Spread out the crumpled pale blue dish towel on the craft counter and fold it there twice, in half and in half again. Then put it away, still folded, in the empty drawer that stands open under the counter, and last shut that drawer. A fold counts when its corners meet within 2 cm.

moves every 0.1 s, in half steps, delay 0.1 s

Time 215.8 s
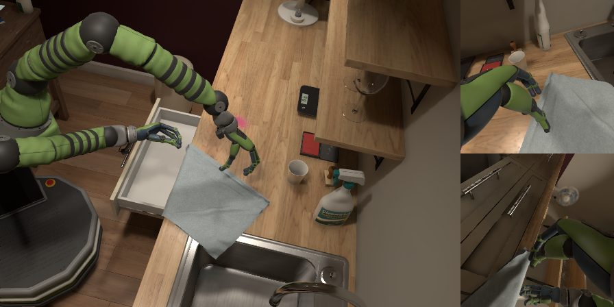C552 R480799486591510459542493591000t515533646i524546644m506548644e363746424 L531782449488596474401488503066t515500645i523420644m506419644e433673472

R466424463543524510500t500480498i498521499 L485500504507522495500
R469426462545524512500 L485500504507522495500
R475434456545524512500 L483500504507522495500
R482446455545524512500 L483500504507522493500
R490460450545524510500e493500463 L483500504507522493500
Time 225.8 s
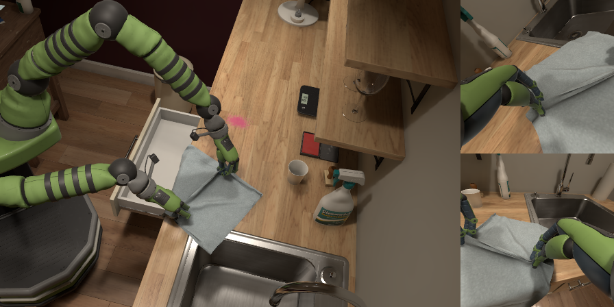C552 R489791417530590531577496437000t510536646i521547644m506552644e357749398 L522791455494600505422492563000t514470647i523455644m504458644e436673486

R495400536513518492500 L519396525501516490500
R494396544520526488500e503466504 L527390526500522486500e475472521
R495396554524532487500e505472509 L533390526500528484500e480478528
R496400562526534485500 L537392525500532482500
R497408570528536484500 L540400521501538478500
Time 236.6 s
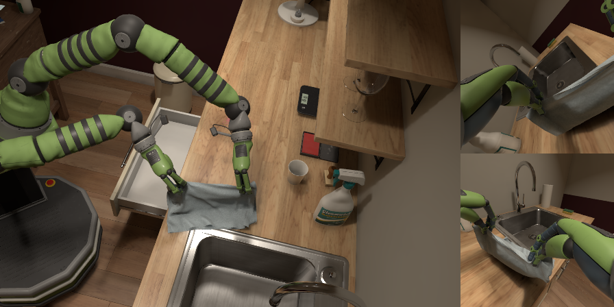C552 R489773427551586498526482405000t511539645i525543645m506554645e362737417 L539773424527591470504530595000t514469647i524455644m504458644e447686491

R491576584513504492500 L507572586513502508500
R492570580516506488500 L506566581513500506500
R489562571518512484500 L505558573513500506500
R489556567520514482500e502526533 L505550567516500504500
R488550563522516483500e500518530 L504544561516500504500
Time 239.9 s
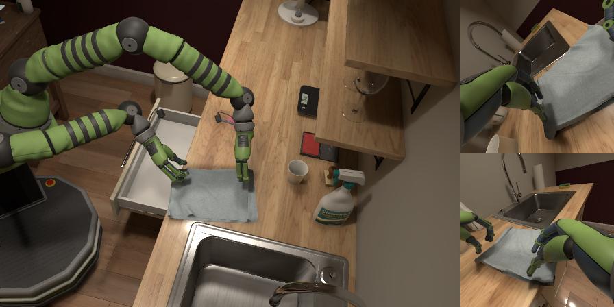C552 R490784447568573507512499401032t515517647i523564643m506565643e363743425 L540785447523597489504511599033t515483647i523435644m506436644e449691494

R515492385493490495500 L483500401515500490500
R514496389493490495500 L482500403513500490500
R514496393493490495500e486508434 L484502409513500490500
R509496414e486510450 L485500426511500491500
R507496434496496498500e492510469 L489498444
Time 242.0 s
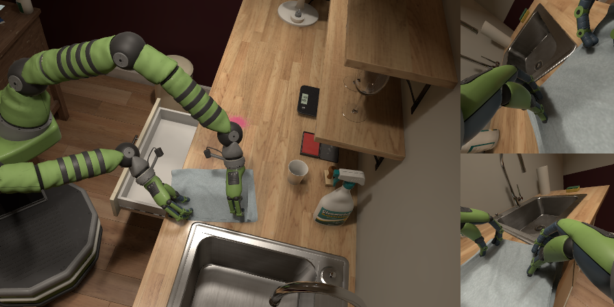C552 R494796420570571508520491402032t515517647i523564643m506565643e359750407 L537795424531595501504498600033t515483647i523435644m506436644e448691478

L510500499
L522498501
Rm500500501 L532498500
L540496499
L542498499
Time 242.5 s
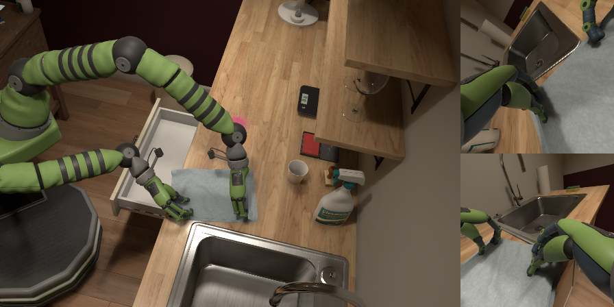C552 R494796420570571508520491402032t515517647i523564643m506565644e359750407 L541796424531595500504498600033t515483647i523435644m506436644e449694477

L542498499
L536500499
L531500498
Rt499501500 L520500499
L512500502
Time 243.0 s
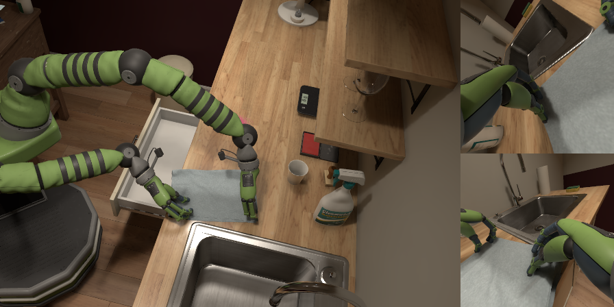C552 R494796420570571508520491402032t515517647i523564643m506565644e359750407 L548796423531595500504498600033t515483647i523436644m506436644e453702475

Rm499500500 Lt500499500
hold
Rt499500500
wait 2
R496498499t500499499 L498500502t500499499
R496496499 L498502502i500500501
R490496501
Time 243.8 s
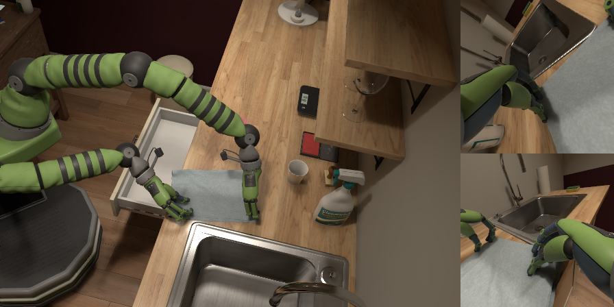C552 R494796421570571508520491403031t515518647i523564643m506565644e359750407 L550796423531595500504498600031t515482647i523436643m506436644e453705475

R482496500t500498500
R470496500t500498500m501499499 L498502502t499503500
R462496501 Lt499503499
R457498503e487508458 Lt499504499
R457498503 Li500499500
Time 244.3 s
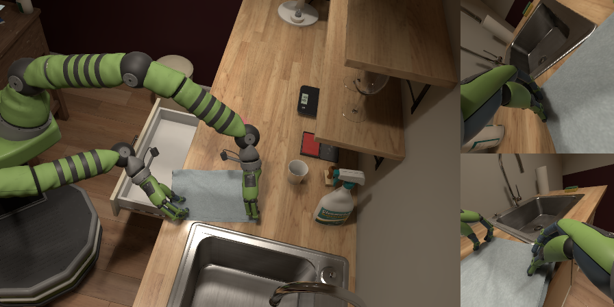C552 R490796421570571508520491402031t515518647i523564643m506564643e358750403 L550796423531595500504499600030t515481647i523437644m506436644e453705475

R464500501m500501500
R471500502 Lt500504499i500498500
Rm499500500
R490498501m499500501 L498500502
R494490499 L498494502
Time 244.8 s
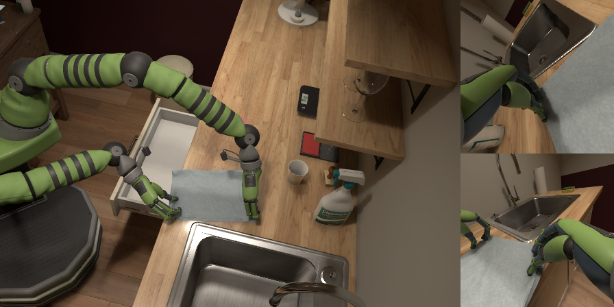C552 R484796421570570508520491402032t515518647i523564643m506565643e355751396 L550796423531595500504499600031t515482647i523436643m506436644e453705475

R496480499 L498484502t500504499
R498464504m500499500 L497466506
R498448512500502500500t500497500i500503501m500502500 L493452509500500502500t500506500i500497501m500497500
R500444530500506500500t500493500i500507501m500506500 L487444524499500504500t500508499i500494500m500493500
R501446553500508500500i500506500 L480448544501500508500t500506500
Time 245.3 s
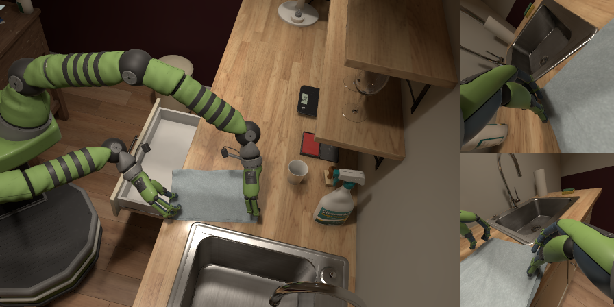C552 R484791422570571508520491402034t515516647i523566644m506566644e355749395 L550792424531595500504498600036t515485646i523433644m506434644e453703475

R506458579502512502500 L473458567500500512500e486464526
R507470600502514502500 L467466584502500514500i500499500
R508478608502516502500 L462472590500500516500
R506482606502516502500 L462476588502500516500
R505484587500514500500 L469480571500500514500
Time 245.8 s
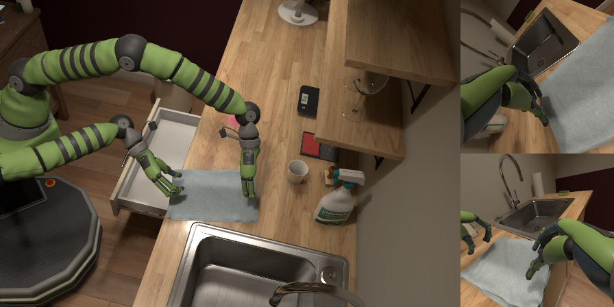C552 R486785437570571503512493401045t515511647i523571644m506571644e361744410 L544785437523597501504498600046t515489646i523429644m506429644e450695481

R502488565500510500500 L475484553501500510500
R499492538500506500500 L484492532
R497496520
hold
hold
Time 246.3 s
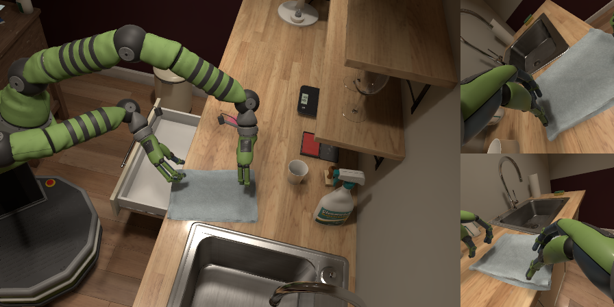C552 R487783447570572499506493400045t515511647i523571644m506571644e363742425 L541783446518598501504498600046t515489646i523429644m506429644e449691486

hold
hold
R499504510500498502500 L500506512501500506500
R502514518499494506500 L507516525502498512500
R504532531501490510500 L513534542503496521500
R506546535501490510500 L516550550505494525500
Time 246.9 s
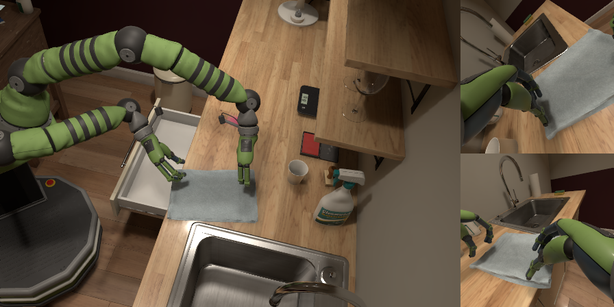C552 R487784449569573500507493401045t515511647i523571644m506571644e363742427 L541784447515599502504498600046t515489646i523429644m506429644e450693486

R504556531501492508500 L511560542503494521500
R501558520499494506500e495538536 L507560527
R499548510e495534524 L500548512
R496534501 L498534504
R496520499
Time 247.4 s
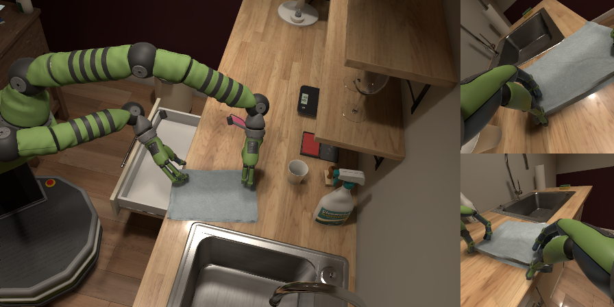C552 R489794454564576504513494401045t515511647i523571644m506571644e363747434 L543795454503600504501496600046t515489646i523429644m506429644e456706487

R496508499t500502500i500497500m500496500 L496508501500500500500t500498500i500503500m500503500
Rt500504500i500495500m500495500 L496504501502500500500t500496500i500505500m500505500
Rt500504500m500495500 Lm500505500
R496502501500500500500t500504500i500495500m500495500 Lt500496500i500504500m500505500
Rt500505500i500495500m500495500 L498502502504500501500t500495500i500504500m500505500
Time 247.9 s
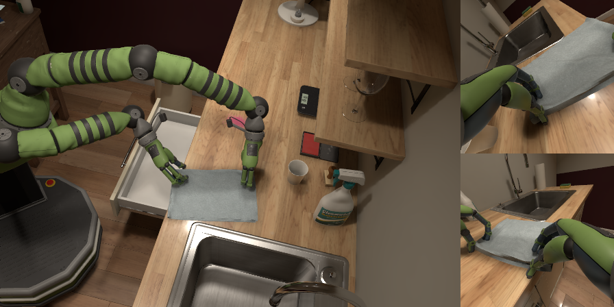C552 R488796454565576503513493401038t515514647i523567644m506567644e363749434 L543797454503600504501496600038t515486647i523434643m506433644e457708487

R496502501498500500500t500505500i500495500m500495500 Lt500495500m500505500
Rt500505500i500495500m500495500 Lt500495500i500503501m500505500
R496502503496500499500t500505500i500495500m500495500 L496502501504500499500t500495500i500503501m500505500
Rt500505500i500495500m500495500 L496502501504500499500t500495500i500503501m500505500
R496502503496500499500t500505500i500495500m499495500 Lt500495500i500504500m500505500
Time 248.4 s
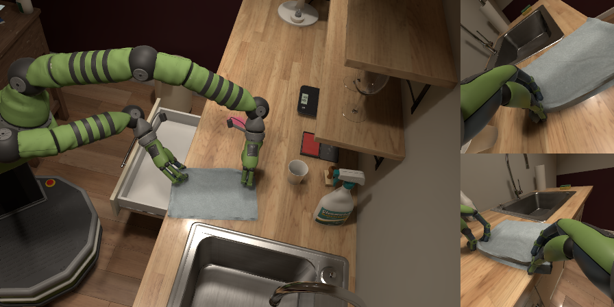C552 R488796454565576502513492401024t515521647i523559644m507561644e363749434 L543797454503600505501495600025t515480647i523439644m506440644e457708486

R498502504494500499500t500505500i500495500m499495500 L498504502504500501500t500495500i500504500m500505500
Rt500505500i500495500m499495500 Lt500495500i500504500m500505500
Rt499505500i500495500m500495500 Lt500495500i500504501m500505500
Rt499505500i500495500m500495500 L496502503t500495500i500504501m500505500
Rt499504499i500495500m500495500 Lt500495500i500504501m500505500
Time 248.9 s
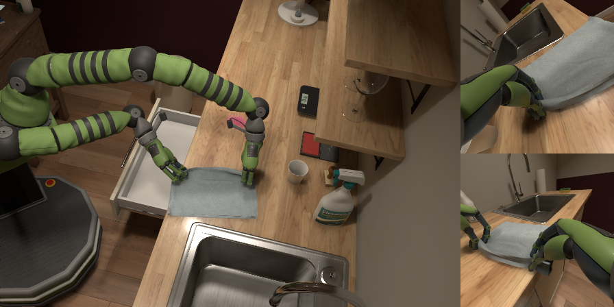C552 R489796454565576500513488402011t515527647i523551644m506555644e363749436 L543797454503600507501493600013t515474647i523445643m506448644e457708485

Rt500504499i500495500m500495500 Li500505500m500505500
Rt500504499i500495500m499500500 Lt500496500i500505500m500506500
Rt500505500i500494500m500501500 Lt500496500i500505500m500506500
Rt500501500i499497499m500499500 Lt499500500i500505500m500506499
Rt501512499i497492495m500494498 Li500506500m500503499
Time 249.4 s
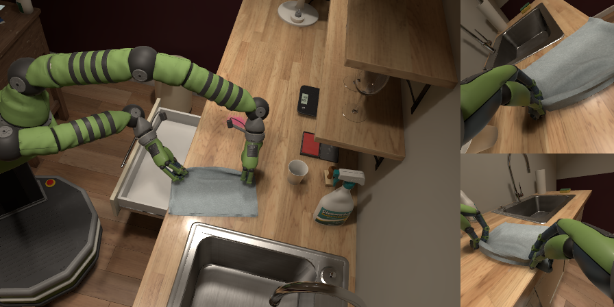C552 R489796454565576500513488402003t515531646i524546645m506553644e363749436 L543797454503600507501493600004t515472646i523451644m506454645e456708485

Rt502525497i495486491m499490496 Lt499500500i500506500m500501499
Rt503534495i494481489m499488495 Lt500499500i500501499m500502499
Lt501489500i498505497m500505498
Rt503533495 Lt501476498i496511493m499509495
Rt503532494i491482491m500489495 Lt502465496i495517490m499512493
